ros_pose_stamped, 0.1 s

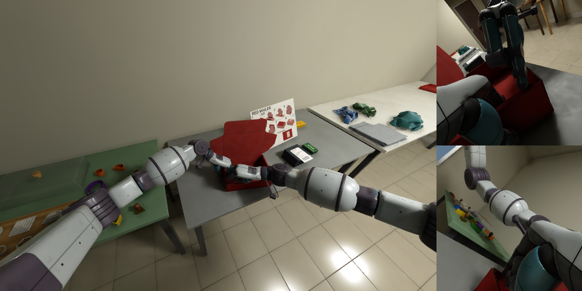R 609 -57 880, 28 61 -74, 6 76 65, 0, tips 30 55 100, 26 59 153, 8 55 93. L 676 -33 813, 0 -8 -100, -7 99 -8, 4, tips 22 -45 154, 31 -70 155, 7 -68 153. Base. Head 0 42. Camera 157 0 1516, 74 0 -67, 0 -100 0
right_pose: {position: {x: 0.6087, y: -0.0571, z: 0.8799}, orientation: {x: 0.077, y: 0.929, z: 0.340, w: 0.122}}
right_gripper: {position: 0.0000}
right_thumb: {thumb_x: 0.0299, thumb_y: 0.0548, thumb_z: 0.0997}
right_index: {index_x: 0.0259, index_y: 0.0592, index_z: 0.1535}
right_middle: {middle_x: 0.0082, middle_y: 0.0546, middle_z: 0.0930}
left_pose: {position: {x: 0.6757, y: -0.0330, z: 0.8129}, orientation: {x: -0.033, y: 0.999, z: -0.040, w: 0.001}}
left_gripper: {position: 0.0037}
left_thumb: {thumb_x: 0.0219, thumb_y: -0.0450, thumb_z: 0.1536}
left_index: {index_x: 0.0311, index_y: -0.0699, index_z: 0.1547}
left_middle: {middle_x: 0.0066, middle_y: -0.0684, middle_z: 0.1535}
base: {forward: 0.0000, left: 0.0000, turn_left: 0.000}
head: {pan: -0.002, tilt: 0.735}

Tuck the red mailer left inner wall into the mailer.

right_pose: {position: {x: 0.6082, y: -0.0572, z: 0.8734}, orientation: {x: 0.078, y: 0.930, z: 0.339, w: 0.122}}
right_thumb: {thumb_x: 0.0296, thumb_y: 0.0546, thumb_z: 0.0998}
right_index: {index_x: 0.0259, index_y: 0.0582, index_z: 0.1534}
right_middle: {middle_x: 0.0083, middle_y: 0.0548, middle_z: 0.0931}
left_pose: {position: {x: 0.6753, y: -0.0333, z: 0.8136}, orientation: {x: -0.033, y: 0.999, z: -0.040, w: 0.001}}
left_gripper: {position: 0.0004}
left_thumb: {thumb_x: 0.0220, thumb_y: -0.0651, thumb_z: 0.1463}
left_index: {index_x: 0.0300, index_y: -0.0609, index_z: 0.1514}
left_middle: {middle_x: 0.0066, middle_y: -0.0570, middle_z: 0.1484}
base: {forward: 0.0001, left: 0.0000, turn_left: 0.000}
